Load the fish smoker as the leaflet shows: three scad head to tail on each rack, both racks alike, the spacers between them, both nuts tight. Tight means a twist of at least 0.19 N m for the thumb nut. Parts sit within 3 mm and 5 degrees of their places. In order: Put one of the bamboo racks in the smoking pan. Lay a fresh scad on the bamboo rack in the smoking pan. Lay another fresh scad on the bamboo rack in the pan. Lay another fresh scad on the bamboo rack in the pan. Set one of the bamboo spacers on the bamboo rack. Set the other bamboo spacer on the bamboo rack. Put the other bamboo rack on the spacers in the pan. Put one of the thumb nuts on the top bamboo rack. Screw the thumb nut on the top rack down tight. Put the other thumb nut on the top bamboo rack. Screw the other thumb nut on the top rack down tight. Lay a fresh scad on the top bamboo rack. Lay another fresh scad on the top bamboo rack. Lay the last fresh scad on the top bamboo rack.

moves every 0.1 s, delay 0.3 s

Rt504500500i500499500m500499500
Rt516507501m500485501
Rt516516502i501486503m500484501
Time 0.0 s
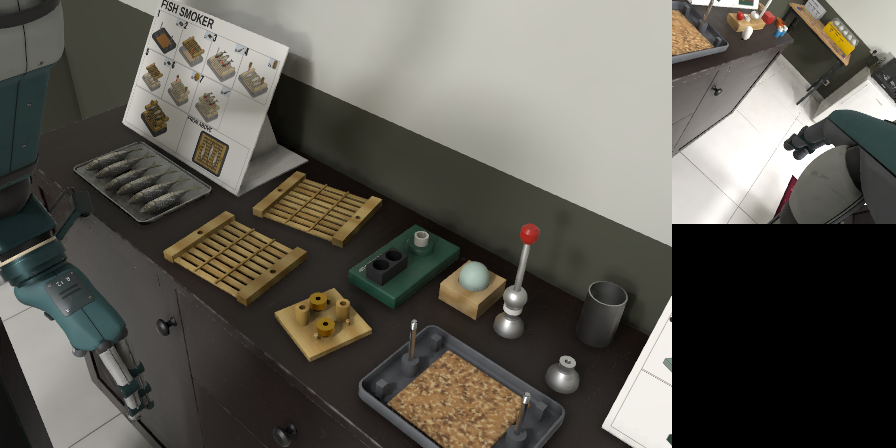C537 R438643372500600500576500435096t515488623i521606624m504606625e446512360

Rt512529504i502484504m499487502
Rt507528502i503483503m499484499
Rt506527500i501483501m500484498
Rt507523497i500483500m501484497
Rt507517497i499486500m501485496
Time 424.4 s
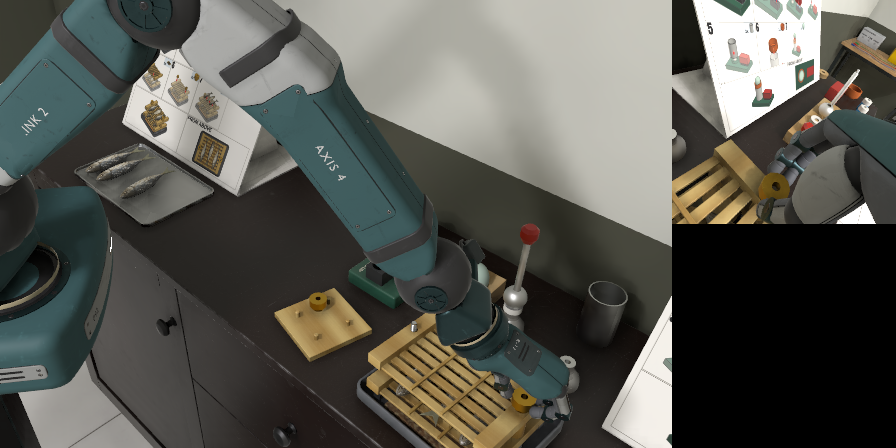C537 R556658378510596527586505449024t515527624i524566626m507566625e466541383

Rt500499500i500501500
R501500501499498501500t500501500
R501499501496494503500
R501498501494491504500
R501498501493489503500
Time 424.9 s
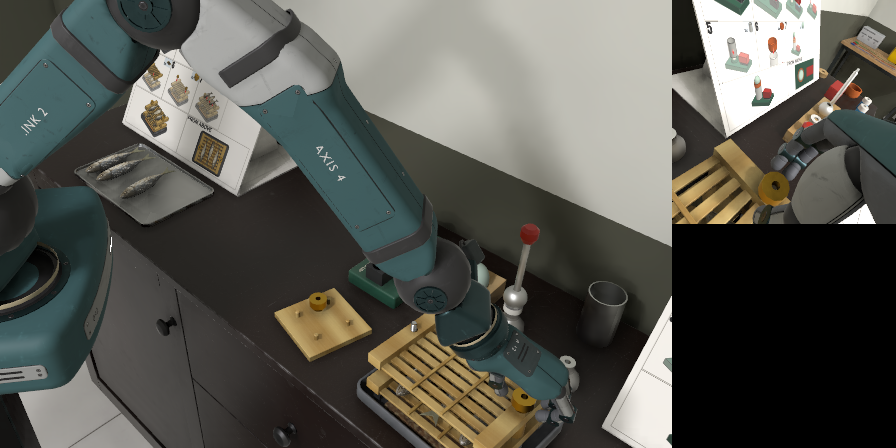C537 R556658378510596527586505450036t515521624i524572626m507572625e466541383

R501499502492488503500
R501499502492487503500
R501499502491486503500
R501499502491485503500
R501499502491486502500
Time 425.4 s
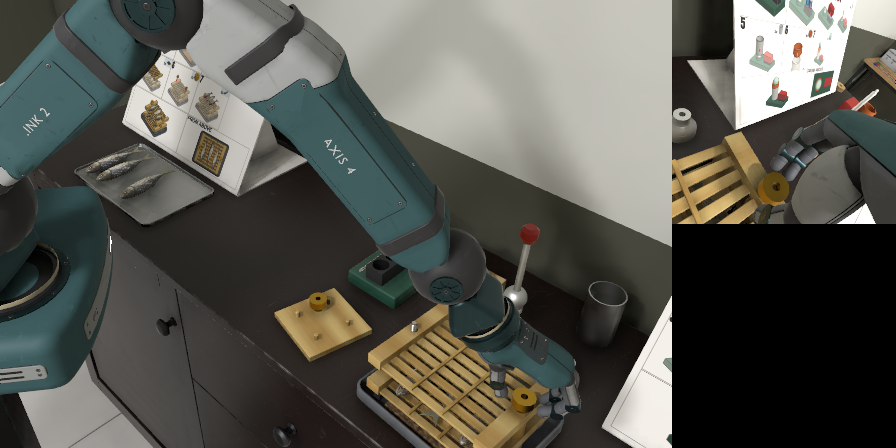C537 R556657378499599514595505469035t515522624i524572626m507572625e467541384

R501499503491486501500
R500499503491486501500
R500500502491486501500
R500500501491486500500
R499500501492487499500
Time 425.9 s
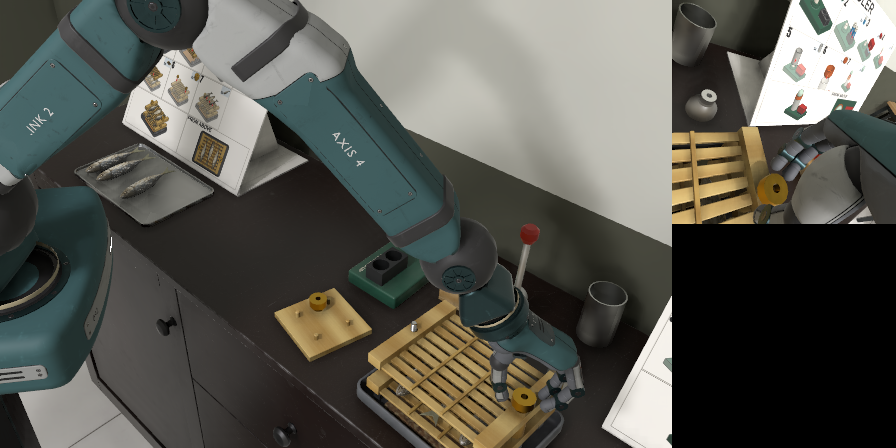C537 R556657378494600495600505495035t515522624i524572626m507572625e467541385

R499500502492488499500
R499500502493489499500
R499500501495493499500
R500500500498497500500
hold
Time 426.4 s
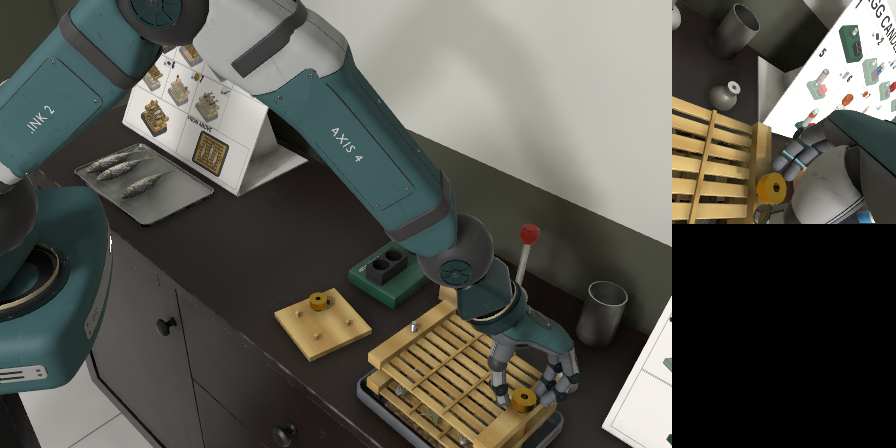C537 R556657378499598479598505518035t515522624i524572626m507572625e467541386

R500500500500500500500
hold
R500500500t500505500i500494500m500496501
hold
Ri500494500m500496500
Rt500504500i500494500m500494500
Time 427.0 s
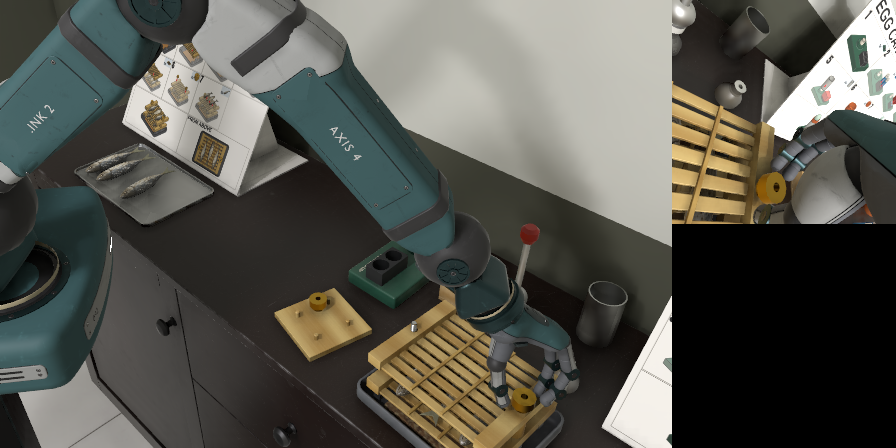C537 R556657378500597477598505521034t515522624i524571626m507571625e467541386

Rt500504500i500494500m500494500
Ri500499500
R500500500501501500500t500505499i499495499m499498499
R500501500503504501500t501517495i498490497m499493496
R500501499505507501500t502528490i497484495m499488494
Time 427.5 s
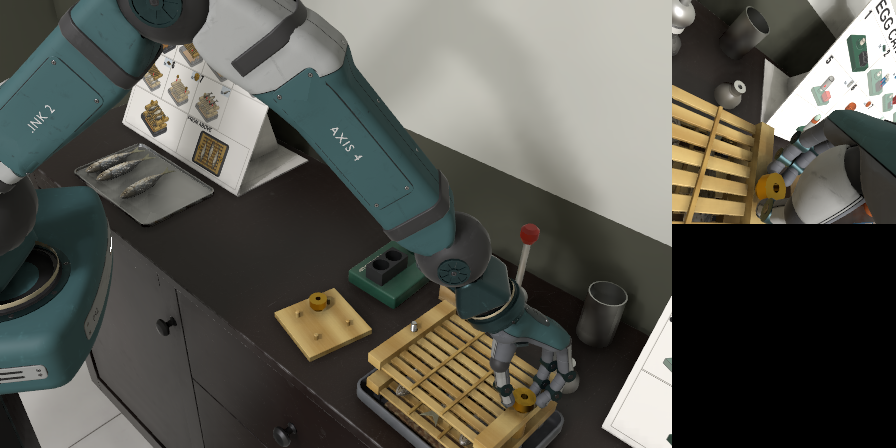C537 R556657378500597477598505521023t516527625i525565626m507565626e467541386

R500500499505508501500t503530488i497484494m499487494
R500500499505508500500t504530488i497482494m499486494
R500500498506509500500
R501500498506509500500
R501500498506509500500
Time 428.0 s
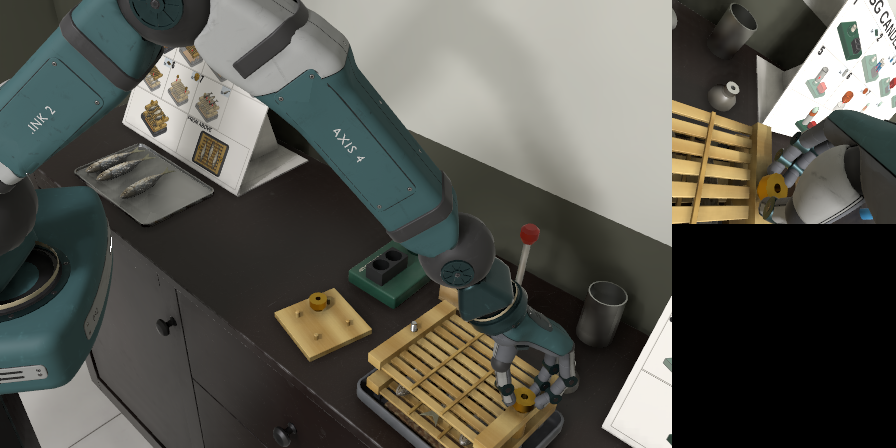C537 R556657378496599485599505510019t514530624i524563626m506564624e467541386

R500500497505508500500
R500500497505508500500
R500500498504506500500
Rt509530488
hold
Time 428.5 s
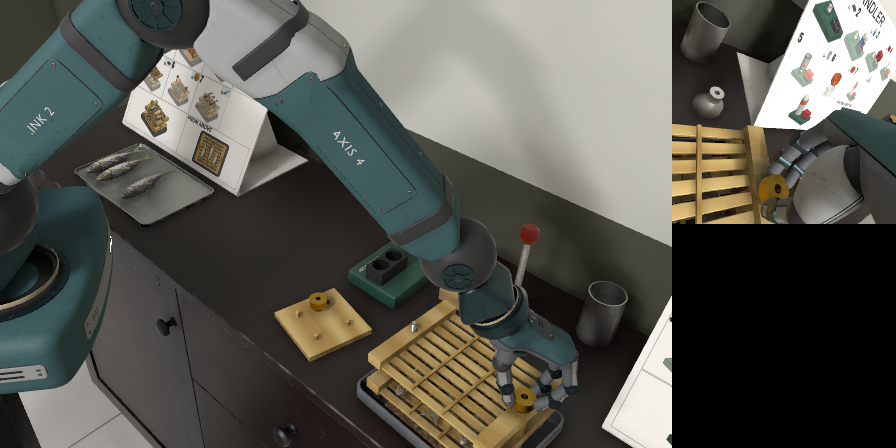C537 R556657378495600496600505494018t511530624i524562626m505564624e467541385

hold
R500500498502503500500
R500500497504506500500
R500500497504507500500t511530488
R500500497505508499500
R499500497505509499500
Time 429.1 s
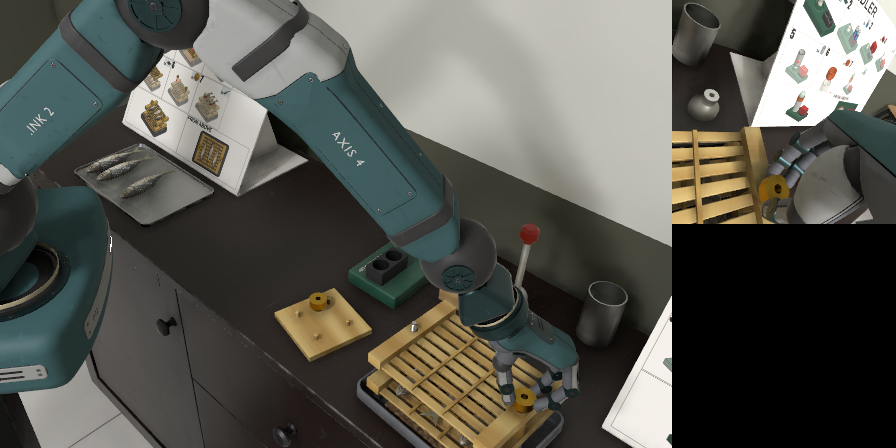C537 R556657378495600500599505489018t511530624i525562626m505564624e467541385

R499500498505508499500
R499501498505507499500
R499501498504507499500
Rt511530488i496483493m500486495
R500501498501502500500
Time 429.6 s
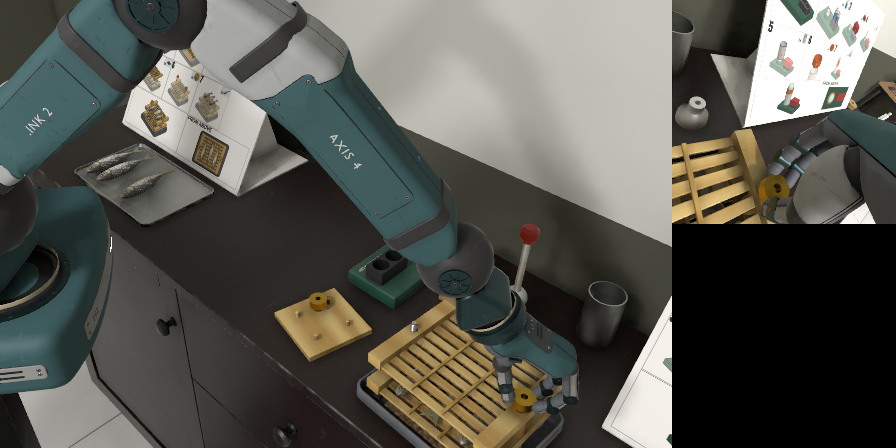C537 R556657378497600509597505476018t512530624i525562626m505564624e467541384

hold
Rt512530487
hold
hold
hold
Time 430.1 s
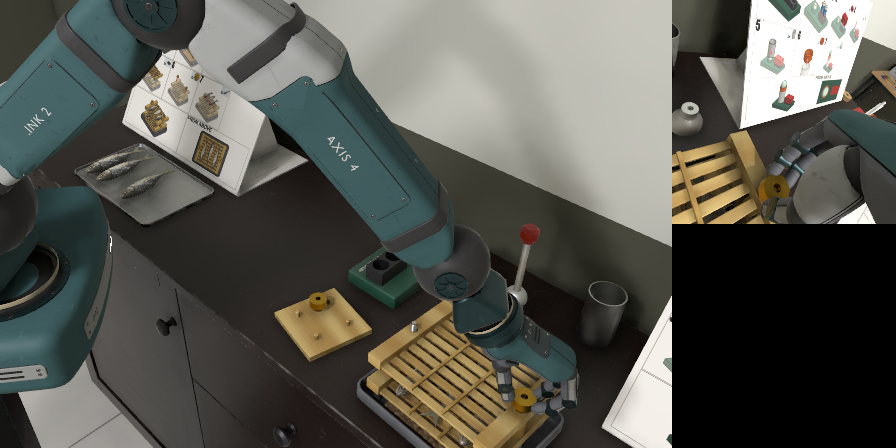C537 R556657378499599512596505471018t512530624i524562626m505564625e467541384

hold
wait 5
Rt512530487i496482492m500487495
Rt510526490i497484494m500489496
Rt504511497i499493498m500495499
Rt499499500i501500500m500501500
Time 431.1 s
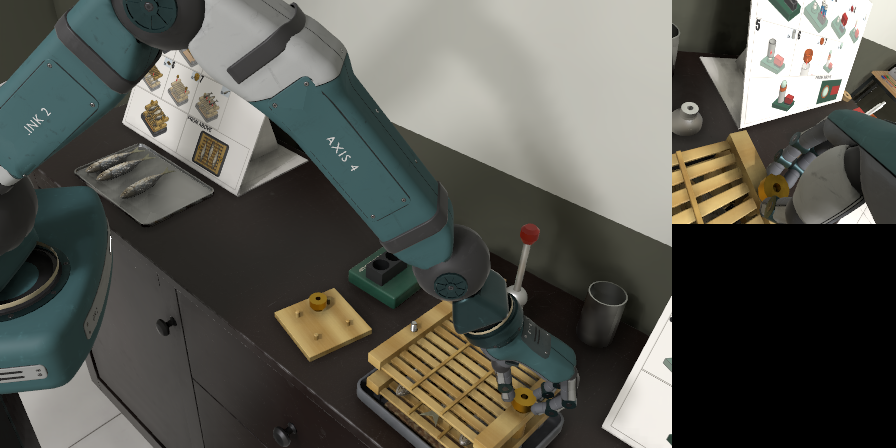C537 R556657378499599512596505472018t513530624i524563626m505564625e467541384

Rt499497500i500503500m500503500
Rt500496500i499505500m500505500
Rt501493500i500510499m500509500
Rt502494500i499509499m501506500
R500499500t501496500i499505499
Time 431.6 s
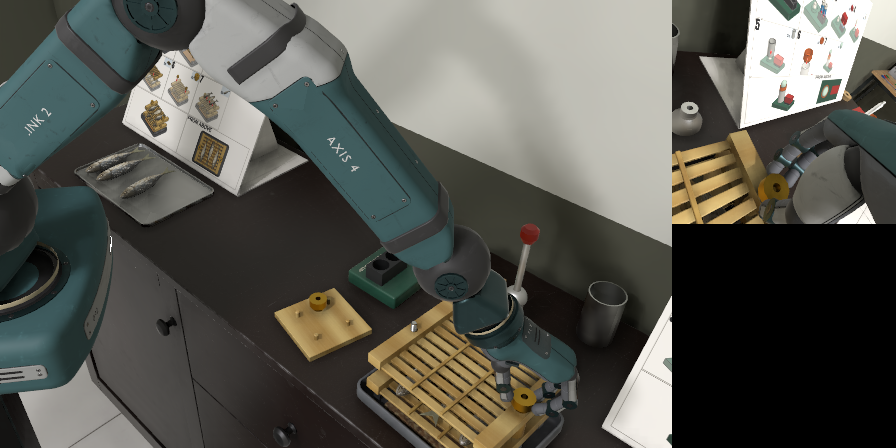C537 R556657378498599512596505471023t513527624i525565626m505566625e467541384

Rt501499500i499500500
R500500501498496501500
R500501501495492502500m500500501
R501500502494490501500
R501500502493488501500
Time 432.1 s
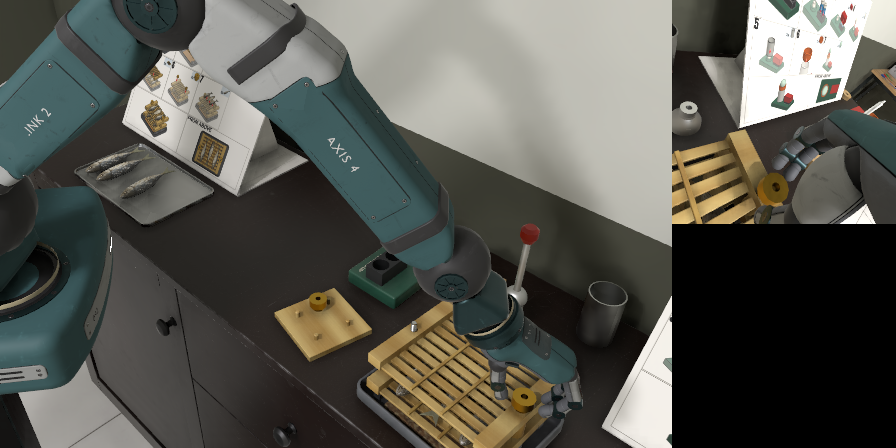C537 R556657378498599512596505472037t515521624i524573625m506572625e467541384

R500500502492487501500
R500501502492487501500
R500500501492487501500
R500500501491487500500
R500500502491487499500
